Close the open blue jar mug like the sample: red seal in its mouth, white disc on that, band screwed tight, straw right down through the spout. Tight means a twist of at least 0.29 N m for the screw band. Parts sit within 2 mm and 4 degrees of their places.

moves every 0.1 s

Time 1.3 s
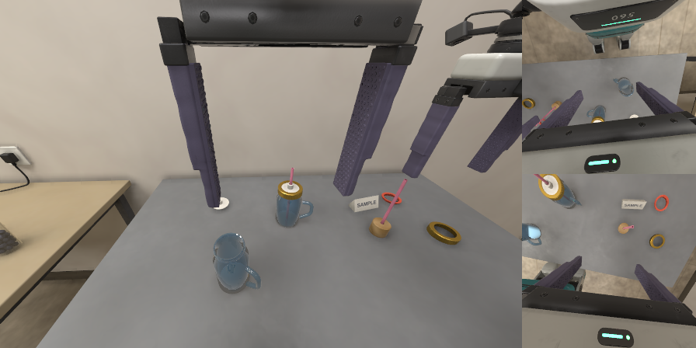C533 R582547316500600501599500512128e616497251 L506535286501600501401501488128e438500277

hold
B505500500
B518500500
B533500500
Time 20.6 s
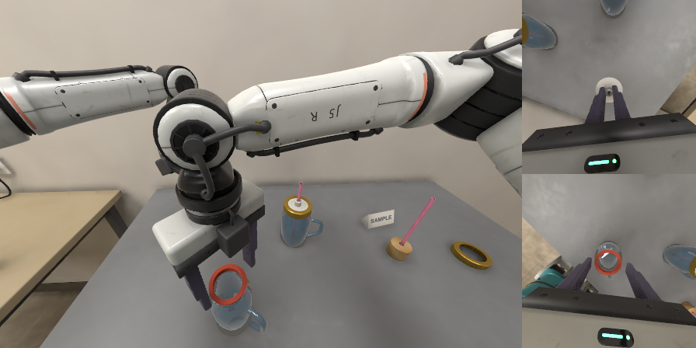C533 R485584288500600501572500570082e560511299 L461581341501600501420501440017e413520282

R516474505500504500503 L504496491500498500500
R528472509500507500500 L505495489500498500500
R539474512500510500500e540492490 L505495488
R544478513500511500500e544494487 L506495487500498500500
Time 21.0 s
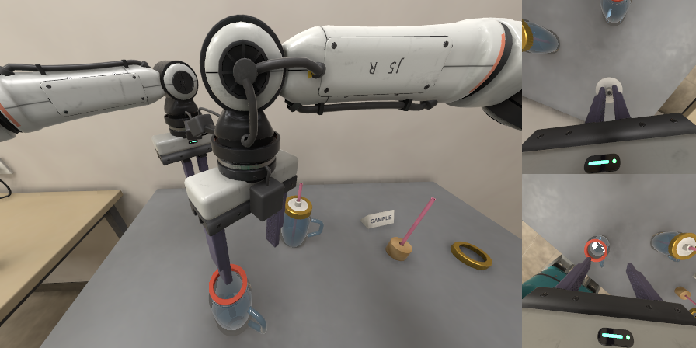C533 R497573292499600501579500562085e573507295 L463580336501600502422502438017e411518281

R546482513500511499500e543499487 L507495486
R547486513500511499500e542503486 L507495486499498500500
R548488513500512499500e541504483 L507496487499498500500
R549490513499512499503e540507482 L507497486499498500500
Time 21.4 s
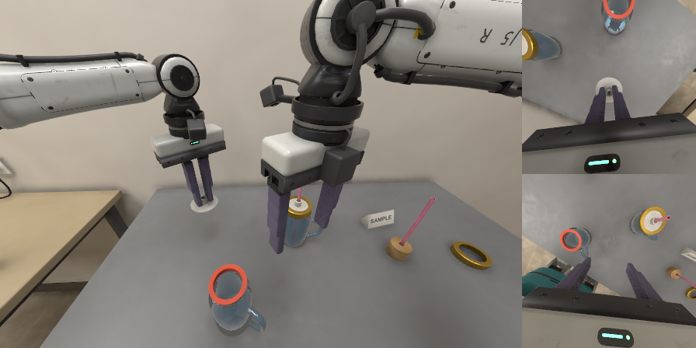C533 R518566297499600501588500547085e593508288 L466577330500600501424501435017e410516279

R549490513499512499500 L506496486500498500500
R550493513500512499500 L506496486500498500500
R550495513500513499505 L506497486
R551497513500513499500e530513478 L507498486499498500500
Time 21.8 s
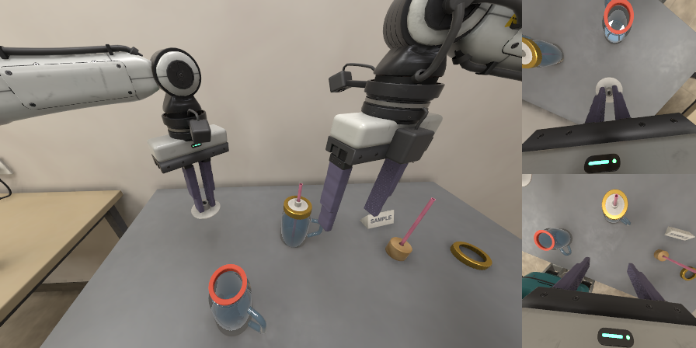C533 R540563303499600500596501529090e610514280 L468576324500600502425501433017e409515278

R551498514500513499500e527513477 L507498486
R550499513500513499500 L506497485500498500500
R550499513500514498500 L506498485500498500500
R549499513500514498500 L507499486500498500500
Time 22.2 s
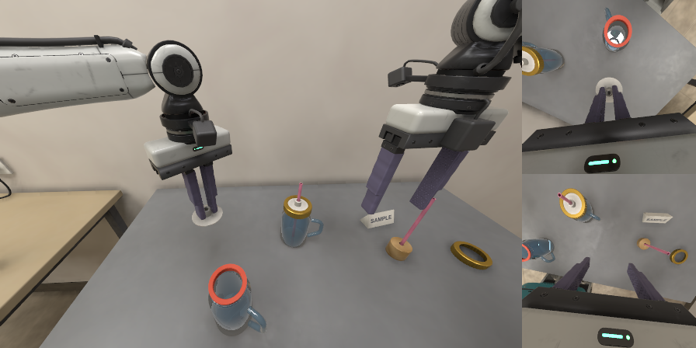C533 R559562308499600500599501512090e621521270 L471575318500600502428501431017e408513276

R549500513500514499503 L507500486499498500500e500494497
R550500513501514499500 L507500486499498500500
R550499512501513499504e512509482 L507500486500498500500
R550499511500513499500e509501481 L507500486500498499500
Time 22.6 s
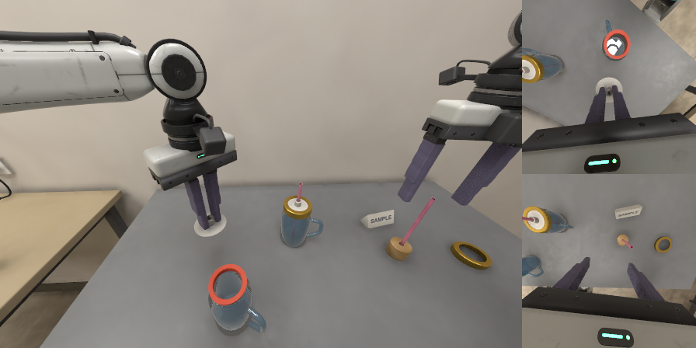C533 R581562314500600500600500490090e628527262 L474575312500600501430501429017e408511275

R551499510500513499500e507498483 L506500486
R552501509501513499500e506498485 L506500486500498500500
R552505508501512498500e506502486 L507500486
R550510508500511498500e505507491 L508501486499498500500
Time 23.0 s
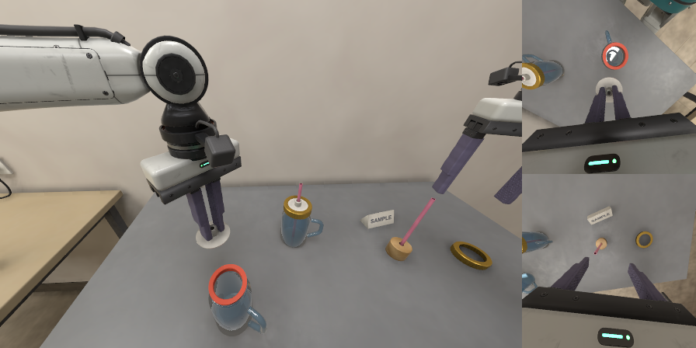C533 R607563318500600500595500469094e631528255 L477575305500600502432502427017e408509274

R549516508500510499503e505512493 L507501486499498500500
R547523507500510499500e505514493 L507501486500498500500
R544527506500510498500 L507501486500498500500
R540531506501509498500 L507501486
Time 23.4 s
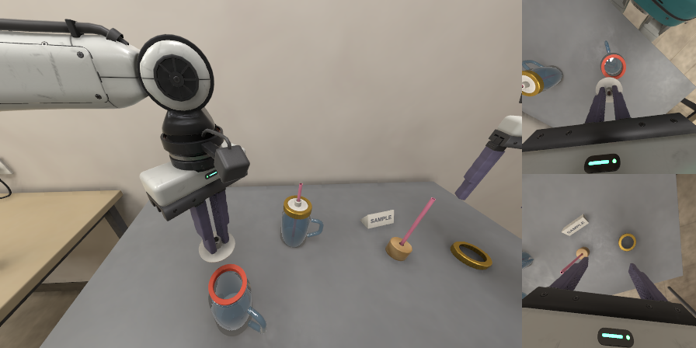C533 R627572321500600499589500455097e633533252 L480576299500600502434501425017e409508274

R536536506501508499500 L507502486500499500500
R531541504500507499500 L507502486500498500500
R525544502500505499500 L507503486499498500500
R518545500501504499500 L506504488499498500500
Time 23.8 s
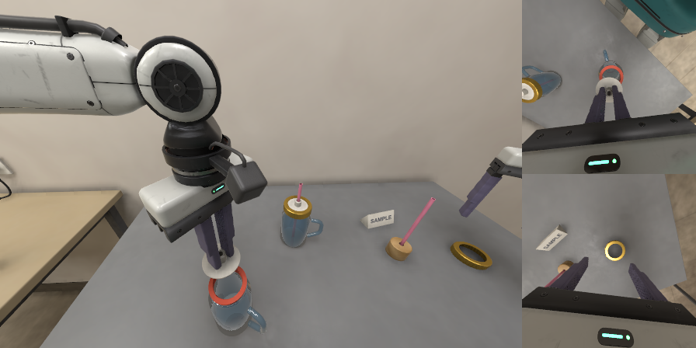C533 R641590322500600499584500446097e635539250 L484577293500600501436501423017e410506274

R512543498501503499500 L505505489500498500500
R508537498501502499500 L504506491
R505530498 L503507495500499499500
R502522499 L502506497
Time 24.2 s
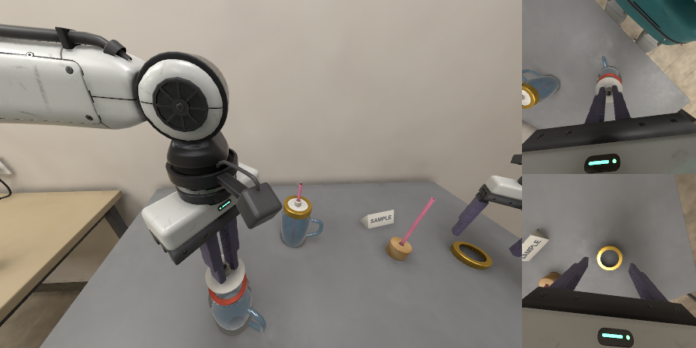C533 R645606322501600500582499443097e636544247 L486579289500600502438502422017e411506274

R501516499500501500500 L500504497
R500508499 L500502498
L500501500
hold
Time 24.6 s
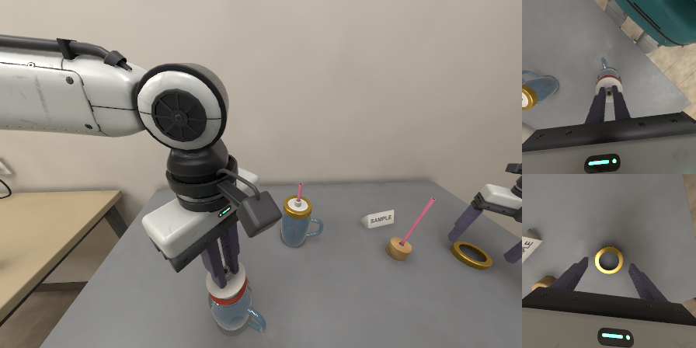C533 R645611321501600500582499442097e636545247 L486580288501600502438502421017e411507274

hold
hold
R501501500
R501503501500500500497 L501501500
R500504501 L501502500500500501500
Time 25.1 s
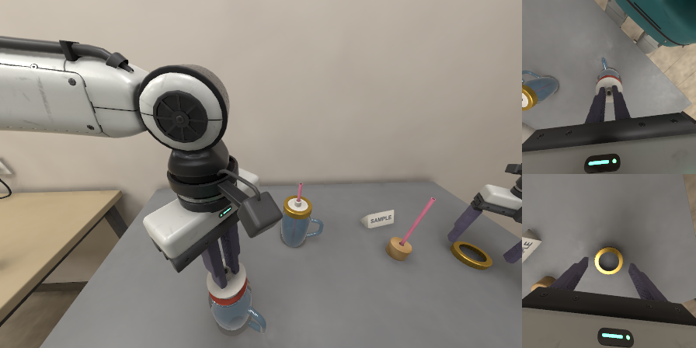C533 R645611321501600500582499442097e636545247 L486581288501600502438502421017e411507274

R500505501 L500503500
R500505500 L500503501
R500505500500500500497 L500503500
R500506500 L500503500
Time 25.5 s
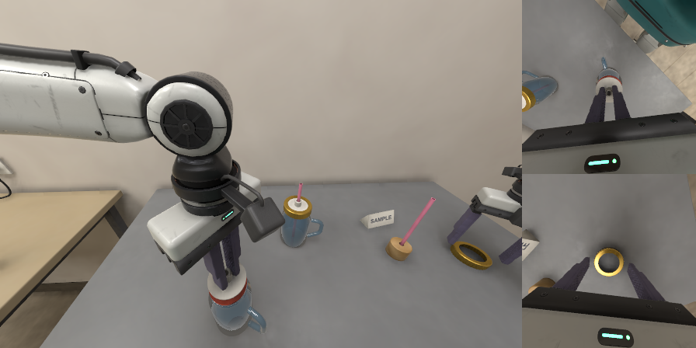C533 R645614321501600500582499442091e636545247 L486582288500600501438501421017e412507275

R500506500 L500503500
R500505500501500500500 L500503500
R500505500 L500503500
R500506500500500500497 L500503500
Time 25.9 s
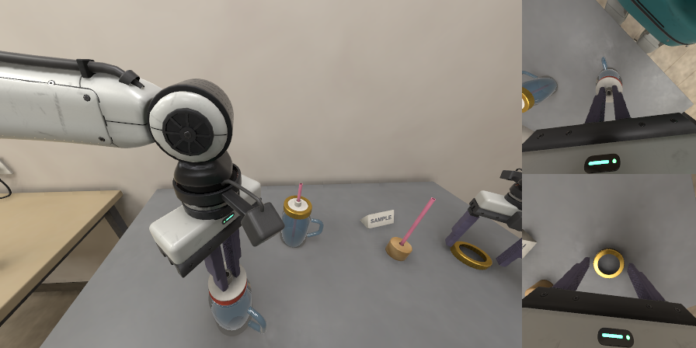C533 R645616321501600500582500442088e636545247 L486583288500600502438501421017e412508275

R500506500 L500503500
R500506500 L500503500
R500505500 L500503500
R500505500 L500503500
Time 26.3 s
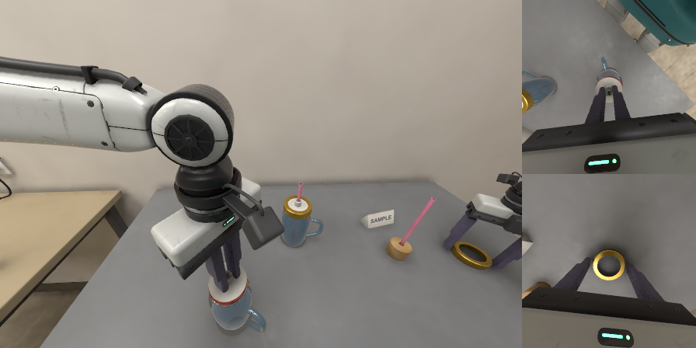C533 R645619322501600500582500442088e636545247 L486585288500600502438501421017e412508276

R500504500 L500504500
R500503500
R500500500 L500500501
hold
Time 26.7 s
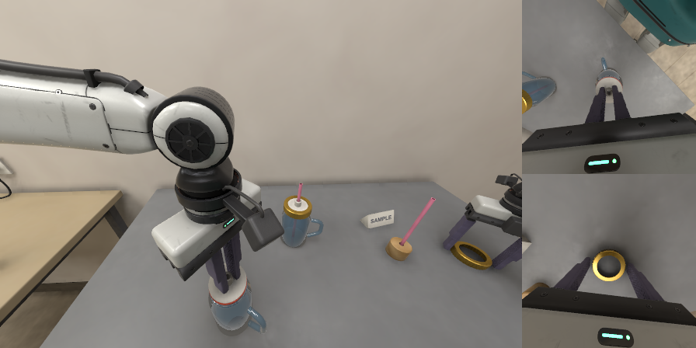C533 R645620321501600500582500442088e636545247 L486585288500600501438501421017e412508276

L500499500500500500497
L500500500
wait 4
R500501500 L501501499
hold
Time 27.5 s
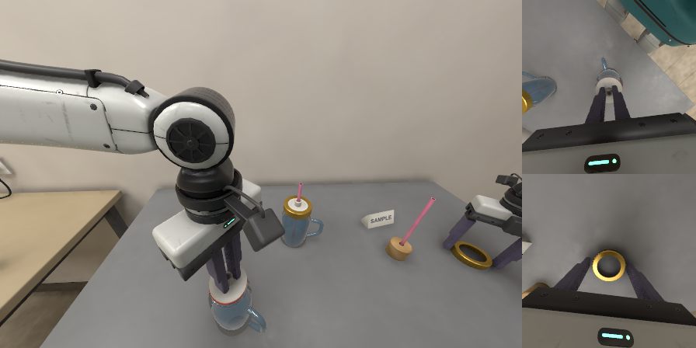C533 R645620321501600500582500442088e636545247 L486585288500600501438501421017e412508276

R500501500 L500502500
hold
hold
hold
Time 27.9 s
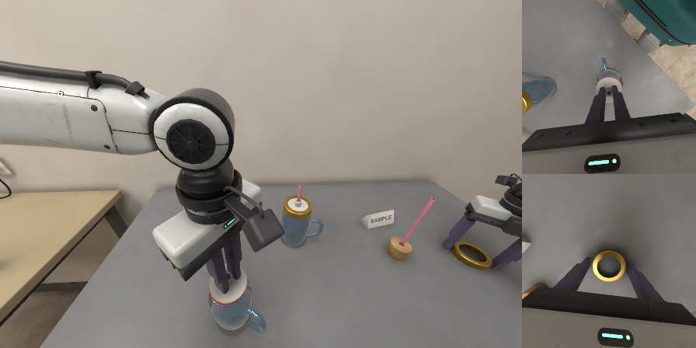C533 R645620321501600500582500442088e636545247 L486585288500600501438501421017e412509276

R500500500500500500492 L500502499500500500524
hold
L500501500
R500500500500500500492
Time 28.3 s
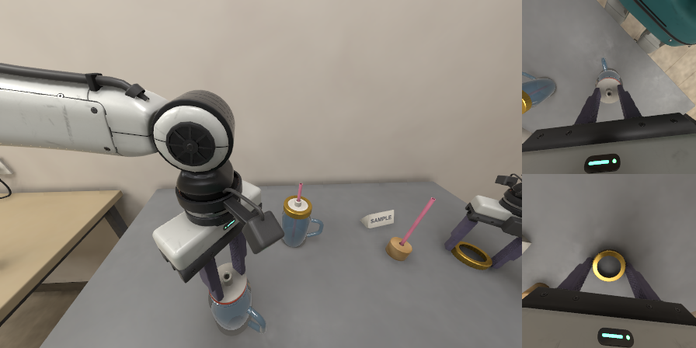C533 R645620321501600500582500442074e636545247 L486586288500600501438501421041e412509276

hold
R500500500500500500492
hold
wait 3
R500493500 L499497500500498500507
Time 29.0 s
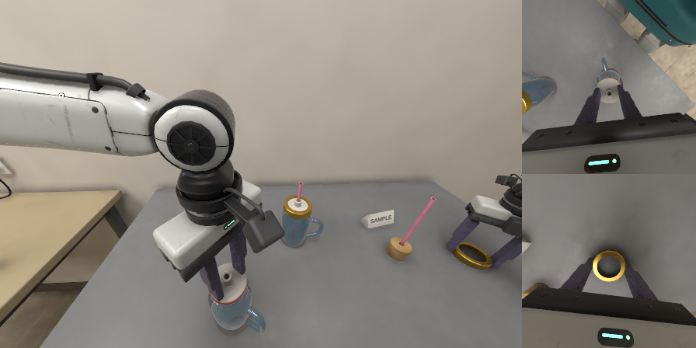C533 R645620321501600500582500442074e636545247 L486586288500600501438501421041e412509276

R500486500 L499493500499497499521
R498478501501499499500 L498489499499496498500
R497471502 L498487499498496497540
R496463502500498500500 L497489499497495496539
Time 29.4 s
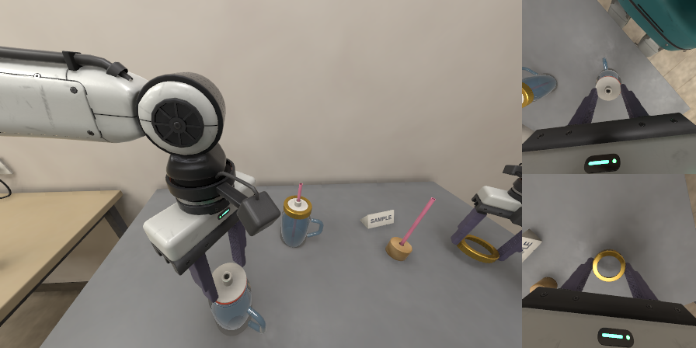C533 R645611322502600502582499443074e636545246 L485581288503600500443501418066e410508274

R495457503499497500500 L497493499497493495538
R492455503499496500500 L497497499497493494500
R489455503499495500500 L496500499497494493521
R486457503500494500500 L496501499497494493500
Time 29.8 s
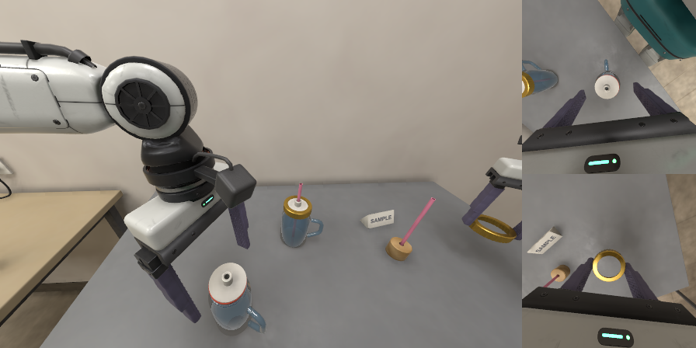C533 R641591323501600501585499448074e635541250 L484579288512599496451502413125e403511272

R483458502500493500500 L496501499496494494503
R479460501499492500500 L495502500496494494500
R475463500499490500500 L495503500497495493500
R470468498500489500500 L495503500497495493500
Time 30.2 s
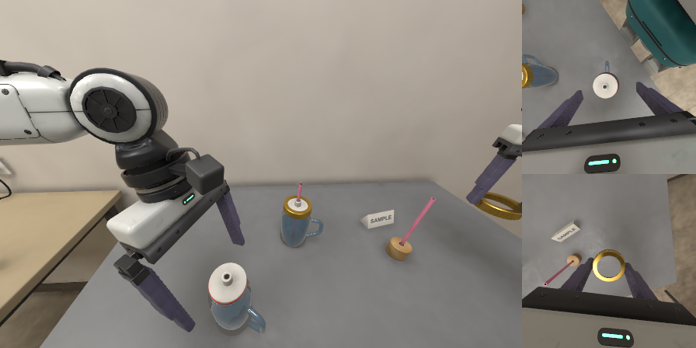C533 R634575324501600501590499457074e633535254 L482580288521597492459502409128e395515269

R465472495500488500500e496483503 L496503500497495493500
R462477494499487500500e495480502 L496503500497495493500
R459481494499487501500e495482502 L496503500497495492500
R456487494500486501500e495485504 L496504500497495492500
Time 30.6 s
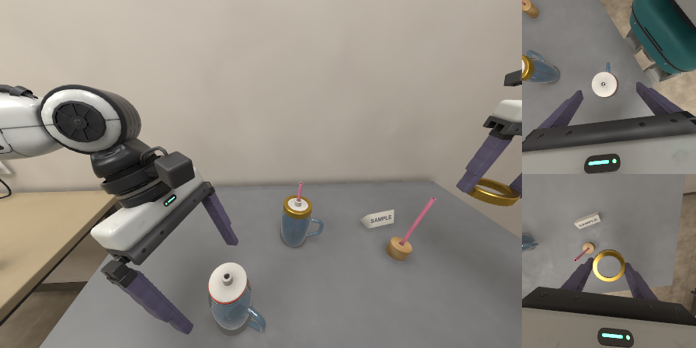C533 R615562321502600501598498478074e631528255 L480581288535593490467502406128e387521265

R455490494500486501500 L497504500498495493500
R455494494500486501500 L497504499498496493500
R455498494499485501500 L498504500498496492500
R454500494499485501500 L499505501497496492500
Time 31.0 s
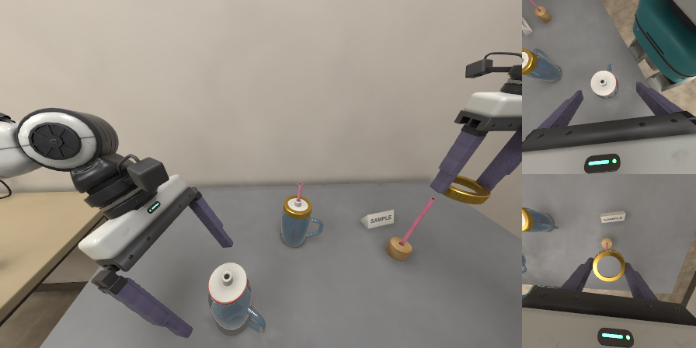C533 R595559318502600501600498500074e628523258 L479583288546588490474502403128e381527260

R454501492500485501500e491487509 L500505501497496492500
R454501490500485501500 L501504500498496491500
R455501489500485501500 L501504500498496491500
R455502489500485501500 L502505501498497492500
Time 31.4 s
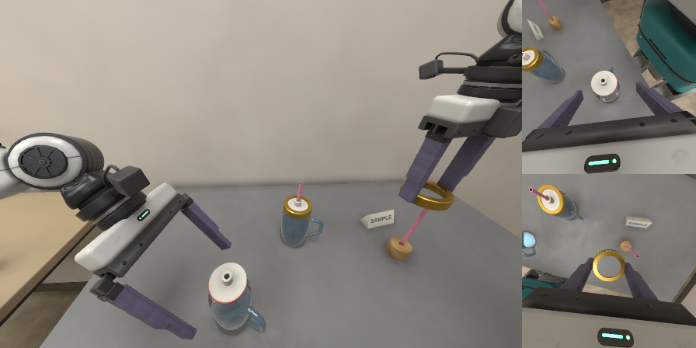C533 R578559314501600502598498520074e624517262 L479585288556582489479501402128e376533255

R455502490500485501500e486485512 L502506501499497492500
R455502489500485501500e483483513 L502507500499496491500
R455502488500485501500e482484514 L501507500499496491500
R456502487499485501500e480485515 L502507501499497491500
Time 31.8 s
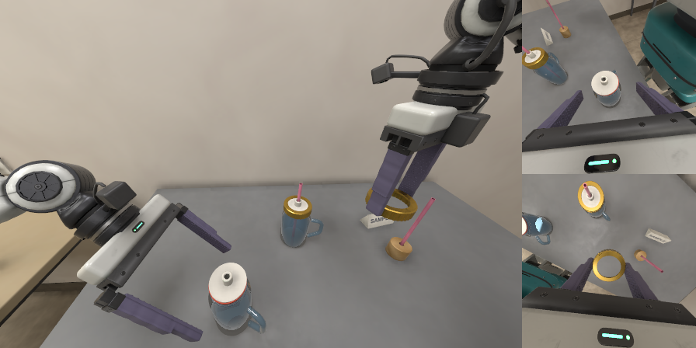C533 R555561308501600502589498545074e617510268 L480588288569572491486502401128e372539250

R456502487499485501500e478485515 L502507501499497491500
R456502488500485501500e476485515 L502508501499497492500
R456503487500485501500e473486516 L502509501499497492500
R456504487500485501500e471487516 L502510500499497491500
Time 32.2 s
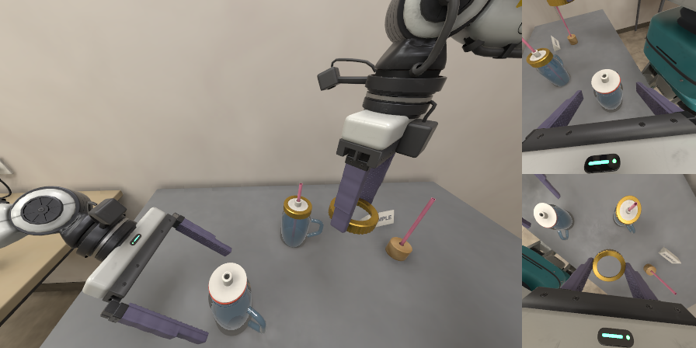C533 R536562302501600501576498565074e605503275 L481592289578563493490502400128e370545246

R456505487500485501500e469489517 L501510500499497491500
R456507487500486501500e467491517 L501510500499497491500
R456508487500486501500e465492516 L501510501500497491500
R456509487500485501500e463494515 L501511501500498491500
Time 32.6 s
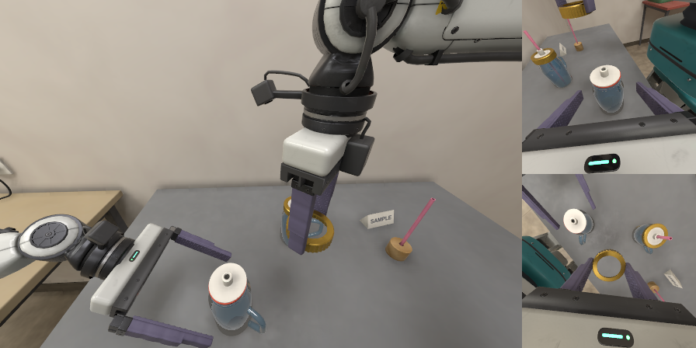C533 R516565296500600502560498580074e590499283 L481597289586551496495502400128e368551241

R457511487500485501500e462496513 L501511501499498491500
R458513488500485501500e462499512 L504512500499498491500
R459514488500486501500e462501512 L507513500499499491500
R463516489500487501500e464503511 L511513499500500491500
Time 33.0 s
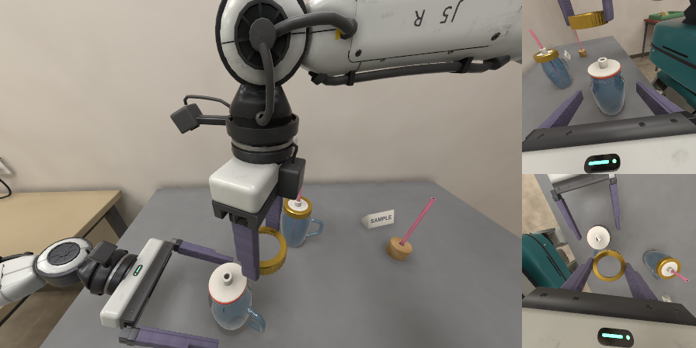C533 R498570290500600501540499592074e572497289 L483602289592538498497501400128e368558240

R469520491500488500500e469506509 L515513499500500492500
R477521493500491501500e476508508 L515512499500500494500e507521505
R484520495500493501500e483508506 L513509500500500496500e506521502
R489516497500495501500e488506505 L509507499500500497500e505516501
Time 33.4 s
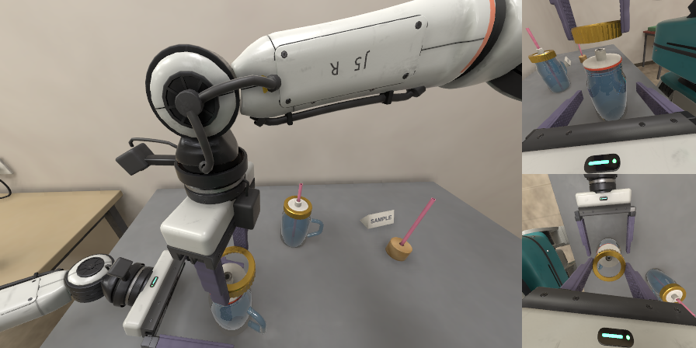C533 R487579287500600501526499597074e561500292 L489607288596529497497501400128e371567242

R492511498500497500500e491504503 L506504499500500497500e504512500
R496505499 L503502500
hold
R500500500
hold
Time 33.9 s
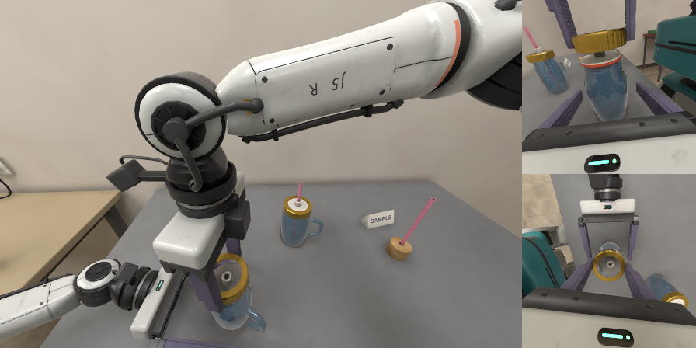C533 R485582286500600501523499597074e558501293 L491608288596526497497501400128e372570242

L500500500500500500492
L500500501499500500500
hold
hold
L500500500500500500492
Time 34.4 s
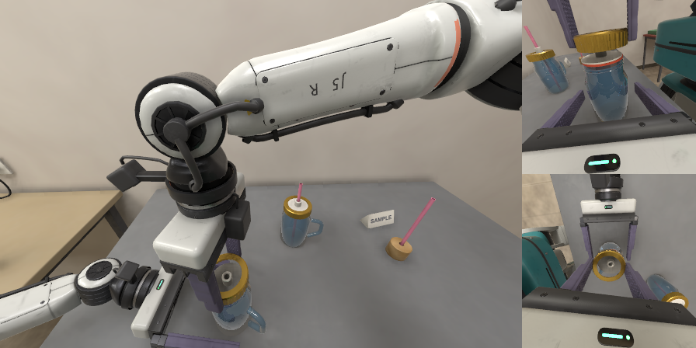C533 R485582286500600501523499597074e558501293 L491608288596526497497500400120e372570242

hold
L500500500500500500492
hold
L500500500500500500492
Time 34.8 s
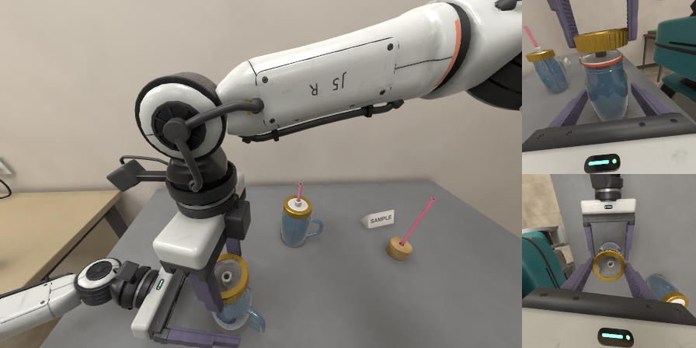C533 R485582286500600501523499597074e558501293 L491608288596526497497500400104e372570242

hold
L500500500500500500491
hold
L500500500500500500492
